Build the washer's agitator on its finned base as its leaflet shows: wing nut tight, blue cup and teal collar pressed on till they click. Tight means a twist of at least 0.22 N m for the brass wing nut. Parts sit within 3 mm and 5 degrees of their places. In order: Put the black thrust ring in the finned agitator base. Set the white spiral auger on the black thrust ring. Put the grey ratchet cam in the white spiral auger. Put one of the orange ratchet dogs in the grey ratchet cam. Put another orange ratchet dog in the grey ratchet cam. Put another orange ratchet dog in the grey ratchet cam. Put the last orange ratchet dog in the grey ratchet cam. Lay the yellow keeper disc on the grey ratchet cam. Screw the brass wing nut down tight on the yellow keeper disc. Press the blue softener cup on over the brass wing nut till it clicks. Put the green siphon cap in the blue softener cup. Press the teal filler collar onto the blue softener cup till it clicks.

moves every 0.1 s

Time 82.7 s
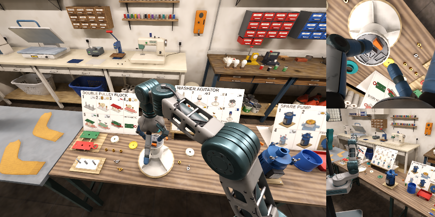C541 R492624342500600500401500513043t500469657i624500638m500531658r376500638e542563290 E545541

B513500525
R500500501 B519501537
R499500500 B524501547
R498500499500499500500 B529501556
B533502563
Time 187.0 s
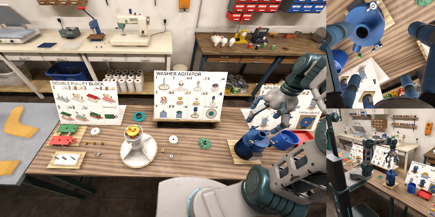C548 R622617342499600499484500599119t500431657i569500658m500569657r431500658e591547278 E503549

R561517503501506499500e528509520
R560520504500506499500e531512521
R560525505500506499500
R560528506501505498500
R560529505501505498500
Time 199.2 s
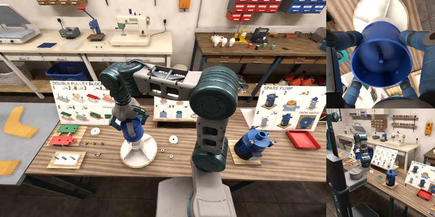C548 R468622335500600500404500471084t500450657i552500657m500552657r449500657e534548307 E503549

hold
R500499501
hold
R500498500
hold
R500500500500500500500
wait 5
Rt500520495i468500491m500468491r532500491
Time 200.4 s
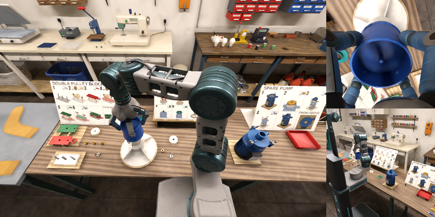C548 R468621335500600500404500471084t500450657i552500657m500552657r449500657e534548307 E503549

R500500500501500500500t500509498i485500497m500485497r515500497
Rt500499500i501500500m500501500r499500500
Rt500497500i503500500m500503500r497500500
Rt500496500i504500500m500504500r496500500
Rt500488500i512500500m500512500r488500500
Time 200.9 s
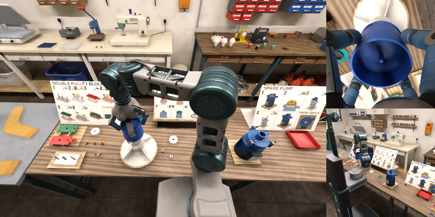C548 R468621335500600500404500471092t500445657i556500657m500556657r445500658e534548307 E503549

Rt500488501i512500500
Rt500492501i508500500m500507500r492500500
Ri502500500
hold
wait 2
R501481501500501500500t500501500i498500500m500498500r502500500
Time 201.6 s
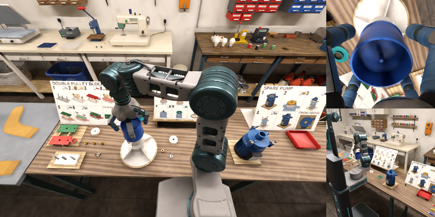C548 R468621335500600500404500471111t500435658i565500657m500565657r436500658e534548306 E503549

R505463501500502500500t500506500i490500500m500490500r510500500
R524462503500505500500t500503500i495500500m500495500r504500500
R545472504500508500500t500513499i481500498m500481498r519500498
R559484505500510500500t500504500i497500500m500497500r502500500
R564492505499510499500t500508499i489500499m500489499r511500499
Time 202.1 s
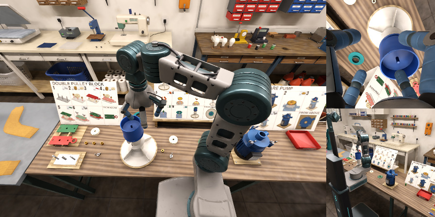C548 R487606337499600501401499484088t500445657i552500657m500552657r448500657e547546302 E503549

R564497506499510499500t500516497i478500495m500477495r523500495
R564498508500510499500t500505500i497500500m500497500r503500500
R565499507500510499500t500501501i500500501m500500501r500500501
R564500506499510499500t500497502i506500503m500506503r494500503
R563502507499510499500t500502500r498500501
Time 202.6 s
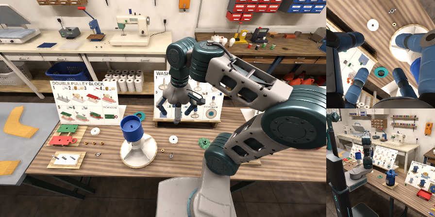C548 R521605341500600500400500502074t500452658i545500657m500545657r455500658e569547290 E503549

R564503508500510500500t500505500i496500500m500496500r504500500
R563506508500510500500t500505500i496500500m500496500r504500500
R562509507500510499500t500505500i495500500m500495500r505500500
R561511508499510499500t500505500i495500500m500495500r505500500
R562511508500510500500t500505500i495500500m500495500r505500500
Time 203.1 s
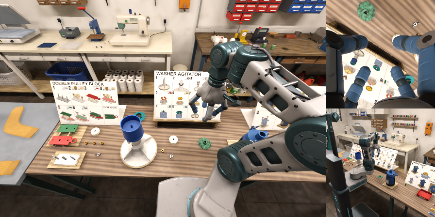C548 R554609345500600500402500520060t500460657i539500657m500539657r461500657e577548277 E503549

R563513508500510500500t500505500i495500500m500495500r505500500
R563513507500510499500t500505500i495500500m500495500r505500500
R562512508500510499500t500505500i495500500m500495500r505500500
R562512508501510499500t500510500i495500500m500495500r505500500
R563512508501510499500t500505500i495500500m500495500r505500500e511497511
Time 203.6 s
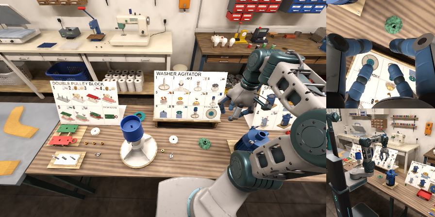C548 R588616349499600500407499537043t500470657i532500657m500532657r468500657e579546277 E503549

R563511508501510499500t500505500i495500500m500495500r505500500
R562512509500510499500t500502500i495500500m500495500r505500500
R561513510500510498500t500507498i491500497m500491497r509500497
R561512509501510498500t500501500i498500500m500498500r502500500
R562511508501510499500t500506498i491500497m500491497r509500497
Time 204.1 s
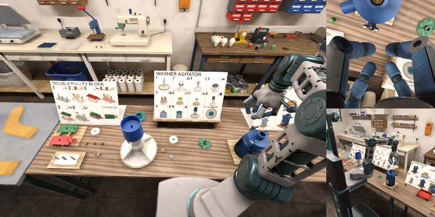C548 R621622353499600500415500553030t500475657i524500656m500524656r476500656e588547288 E503549

R563512507501510499500t500498501i502500501m500502501r498500501
R563514508500510499500m500503501
R562515508500510499500i505500502
R560519508501510499500
R553530508501510498500
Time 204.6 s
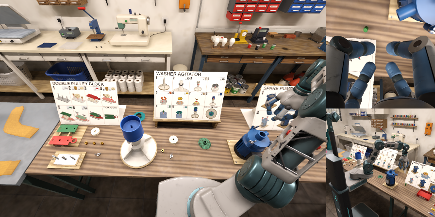C548 R653631356499600500427499568033t500474657i526500657m500526657r474500657e605554301 E503549

R544542507500510498500
R528552506500510499500
R514557505501509499500
R504553504501508499500
R499545503501506499500
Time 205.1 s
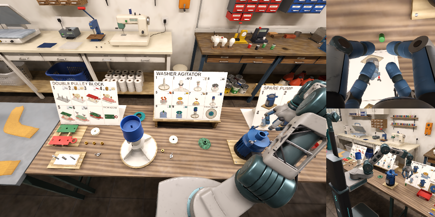C548 R664657358499600500439500579034t500474657i526500657m500526657r474500657e617565310 E503549

R498534503500503499500
R499524502500501499500
R499513501
R499505500
hold
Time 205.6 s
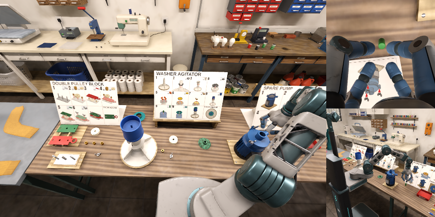C548 R664666358500600500440500580034t500474657i526500657m500526657r474500657e619568312 E503549

hold
R499511501e503505500
R498523501e505510503
R498528501e506511505
R499525501
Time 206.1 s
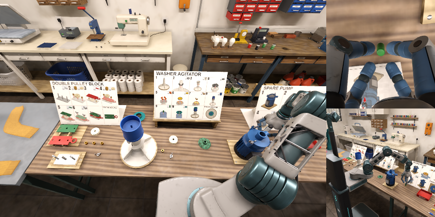C548 R663675358500600500440500580034t500474657i526500657m500526657r474500657e621571314 E503549

R499519501
R500513500t500505500i495500500m500496500r504500500
R500506500
Rt500505500i495500500
Rt500505500i495500500m500496500r504500500
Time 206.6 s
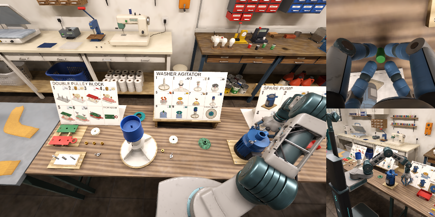C548 R663680359500600500440500580025t500479657i522500658m500523657r478500657e622574315 E503549

Rt500505500i495500500m500496500r504500500
Rt500505500i495500500m500496500r504500500
Rt500505500i495500500m500496500r504500500
Rt500505500i495500500m500496500r504500500
Rt500505500i495500500m500496500r504500500
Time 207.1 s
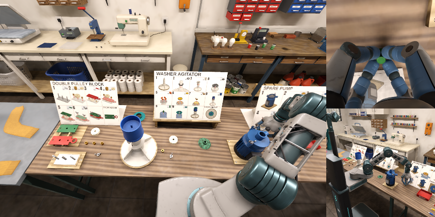C548 R663680358500600500440500580012t500487658i515500658m500518658r483500657e622574315 E503549

Rt500500499i499500500m500501500r504500500
Rt500503499i496500498m500497499r503500499
Rt500506497i491500495m500492496r507500496
Rm500491496
Rt500504498i493500496m500493497r505500497
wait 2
R500480499500498500500
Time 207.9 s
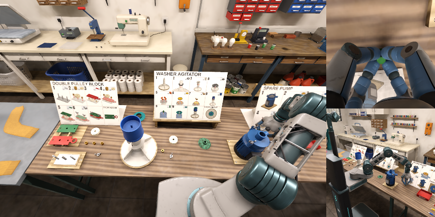C548 R663680358500600500440500580011t500487657i514500657m500517657r484500657e622574315 E503549

R500460498500496500500
R499444497500494499500t500505498i493500497m500492497r506500497
R496439497500492500500t500505497i492500496m500491496r507500496
R488438498500491500500t500506497i491500496r508500496
R479441498499490501500m500491495
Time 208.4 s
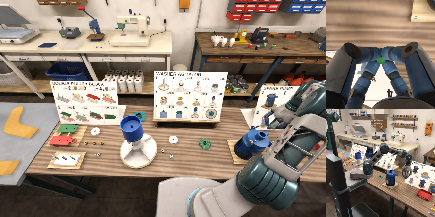C548 R661652357501600501431500573011t500488657i514500657m500517657r485500657e614562307 E503549

R465448497499490501500
R454456496499490501500
R448461494500490500500
R446463493499490500500
R446463493499490501500
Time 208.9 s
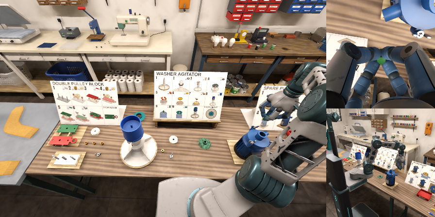C548 R638629355502600501419501559011t500488657i514500657m500517657r485500657e597550296 E503549

R446463494499490501500e475491475
R445466494499490501500
R444469493499490501500
R441474494499490501500
R439478493499490501500
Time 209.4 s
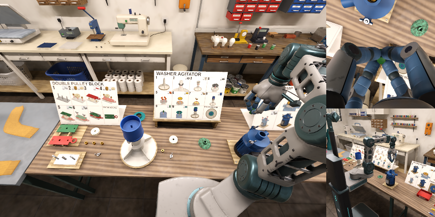C548 R609611351502600501410501544011t500488657i514500657m500517657r485500657e584546283 E503549

R437482493499490501500
R435487493499490501500
R434492494499490501500
R433495493499489501500
R434497493499490501500
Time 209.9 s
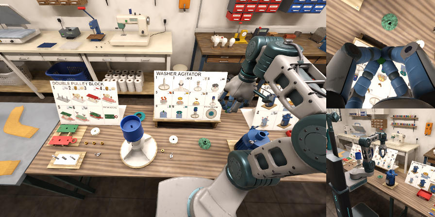C548 R575606347501600501404501526011t500488657i514500657m500517657r485500657e579547276 E503549

R434498492499490500500
R434498491500490500500
R434498491500490500500
R434497491500490500500
R434496492500490500500
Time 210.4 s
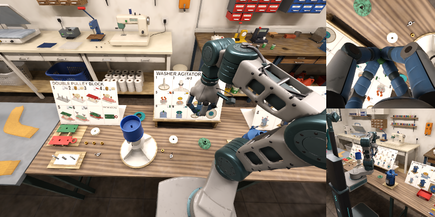C548 R541606343501600500400501509011t500488657i514500657m500517657r484500657e577548282 E503549

R434496492500490500500
R434497492500490500500
R434497491500490500500i491501496r508501497
R435497491500490501500i491501496r508501497
R436497492500489501500t500505497i491501495r508501496
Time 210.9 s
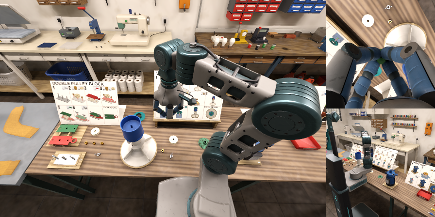C548 R507606339501600501400501491011t500488657i513500657m500517657r484500657e563546295 E503549

R436497493500490501500i492501496r508501496
R437498493500490501500i492501496r508501496
R440499494500491501500t500505498i492502496r508502496
R448500495500493501500i492502496r508502496
R457503496500494501500i492502496r508502496
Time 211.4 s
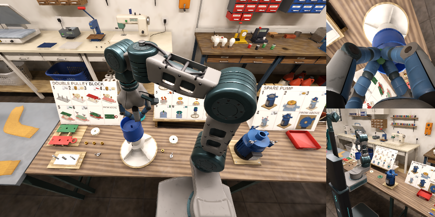C548 R475605335501600500403501474011t500488657i513500657m500517657r484500657e539546304 E503549

R473509497i492502496r508502496
R488513498i492502496r508502496
R498509500i492502496r508502496
R500503500i492502496r508502496
Ri492502496r508502496
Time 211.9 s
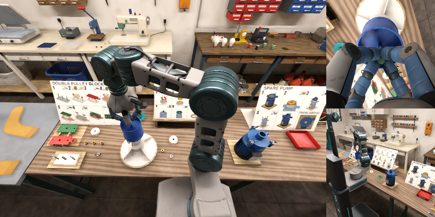C548 R467609334500600500404500472011t500488657i513500657m500517657r484500657e533547305 E503549

Ri492502496r508502496
R501501501i492502496r508502496
R502505501i492502496r508502496
R503509501i492502496r508502496
R503512500i492502496r509502496
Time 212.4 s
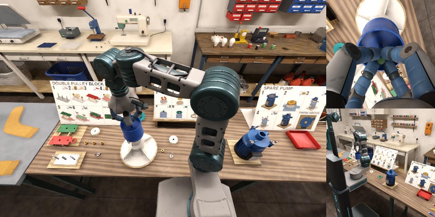C548 R468611335500600500404500472011t500488657i513500657m500517657r484500657e534547305 E503549

R502512500t500504498i492502496r509502496
R501508500i492502496r509502496
Ri492502496m500490496r509502496
Ri492502496m499490495r509502495
Ri492502496r509502495
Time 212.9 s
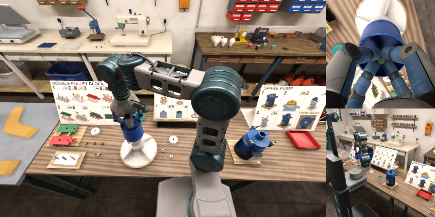C548 R469615335500600500404500472011t500488657i513500657m500517657r484500657e535547306 E503549

R500500500i492502496r509502495
R500504500t500503498i494502496m499492496r507502496
R500508500t500502499i495502498m499493497r506502497
R500508501i495502498r506502497
R500506501i496501498m500494497r505501498
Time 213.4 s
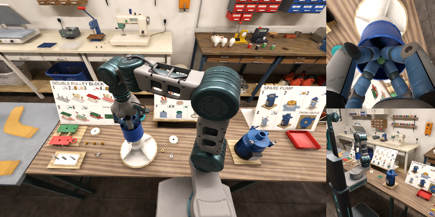C548 R469617335500600500404500472011t500487657i514500657m500517657r484500657e534547306 E503549

Rt500501499i498500499m500498499r502500499
R500501500t500499500i501500500m500501500r499500500
Rt500497500i503500500m500503500r497500500
Rt500495500i505500500m500505500r495500500
Rt500491500i508500500m500507500r492500500
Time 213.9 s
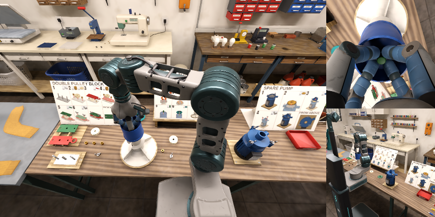C548 R469618335500600500404500472017t500484657i517500658m500520657r481500657e534547306 E503549

Rt500493500i506500500m500504500r496500500
Rm500501500
Rm500498500
Rr501500501
Rm500499500
Rt500499501
hold
R500497500t500498501i501500500m500501500r499500500
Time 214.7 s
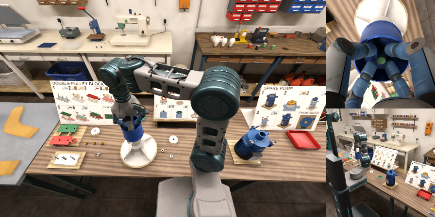C548 R468618335500600500404500472026t500478658i523500658m500522657r478500658e534547306 E503549

R500483502
R499469506500501500500t500496500i504500500m500504500r495500500
R497468523500504500500
R494478541500505499500t500496499i505500500m500505500r495500500e475504512
R493498551500506499500t500496500i505500500m500505500r495500500e473508520
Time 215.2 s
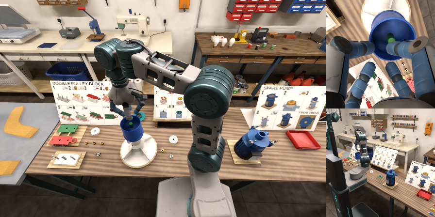C548 R467606344500600500403500476035t500473658i526500658m500526657r473500658e529548308 E503549

R493517552500506500500t500495500i505500500m500505500r495500500e477511526
R495531550500506500500t500495500i506500500m500506500r494500500e481514528
R495538547500507500500t500495500i505500500m500505500r495500500
R494543542501507500500t500494500i506500500m500506500r494500500
R495544540501506501500t500495500i505500500m500505500r495500500
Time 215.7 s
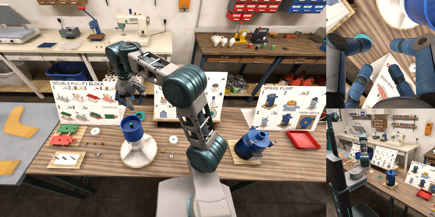C548 R464621369501600499401501487050t500465658i534500658m500534657r466500658e518555323 E503549

R495545539501506501500t500496500i504500500m500504500
R494545539501506501500
R494545539501506500500
R496545538501506500500
R497547533501506501500
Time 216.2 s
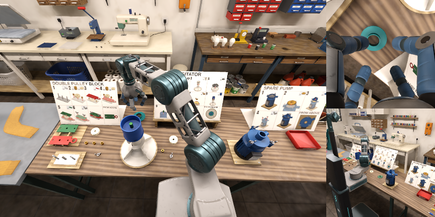C548 R461644389501600499400501498058t500461658i538500658m500538657r462500658e509568337 E503549

R497548526501506501500
R498545516501505501500
R499540507501504500500
R501531501
R501521499
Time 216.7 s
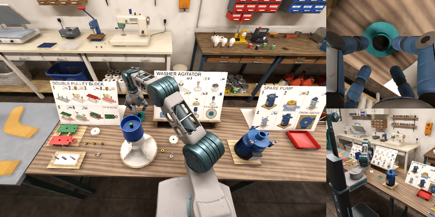C548 R460665397501600499400501506058t500461658i538500658m500538657r462500658e504579344 E503549

R500511500
hold
hold
hold
R500511500
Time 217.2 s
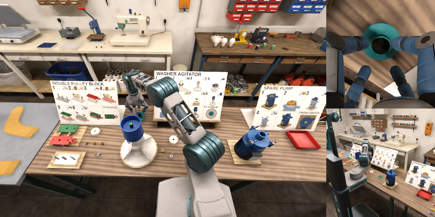C548 R460668397501600500400501506058t500461658i538500658m500538657r462500658e504580344 E503549

R500523500
R499527500
R500523500
R500517500
R500512501t500506500i494500500m500495500r506500500
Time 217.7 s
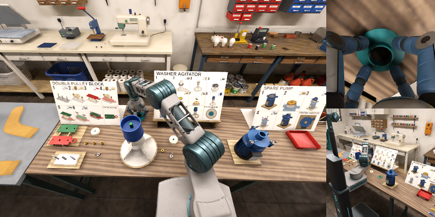C548 R460680397501600500400501506058t500461658i538500658m500538657r462500658e502585346 E503549

R500506500
Rt500506500m500495500r506500500
Rt500506500i494500500m500495500r506500500
R500501500500500500500t500506500i497500500m500495500r506500500
Rt500501499i499500499m500495500r507500499
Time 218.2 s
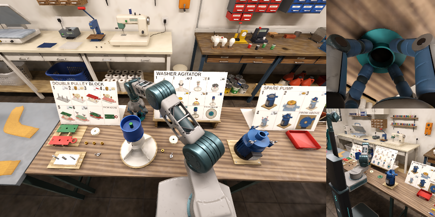C548 R460681397500600500400500506043t500470658i532500658m500531657r469500658e502586347 E503549

Rt500500499m500499500r506500499
Rt500504498i494500498m500496498r505500498
Rt500511497i485500495m500489495r512500495
R501501499t500516495i478500492m500481492r519500492
Rt500516494i476500490m500479491r521500490
Rm500479491r521500490
R500498499
R500482497500499500500i478500491
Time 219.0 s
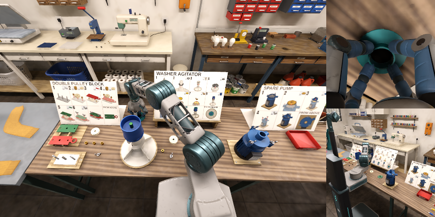C548 R460680396501600500400501506039t500472657i530500657m500529657r473500657e502585346 E503549

R500463494500497500500
R500447490500496500500
R500440486500495500500
R501436484500494500500
R503435483499494500500e514475483
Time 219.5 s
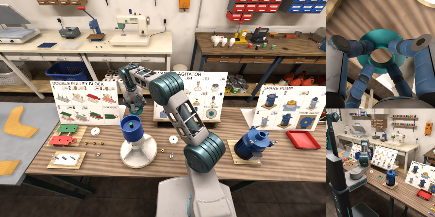C548 R460651390500600501400500497039t500472657i530500657m500529657r473500657e507571339 E503549

R503435483499494500500e512479484
R502436482499494499500e509482483
R501437479499494499500
R502439476500494499500
R504444469499494500500e508483478
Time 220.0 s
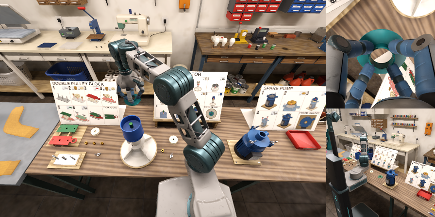C548 R462618379500600501401500486039t500472657i530500657m500529657r473500657e512560329 E503549

R504451460499494500500e513484479
R507464452499494499500
R509476445500494499500
R509488441500494499500
R509495441499494500500
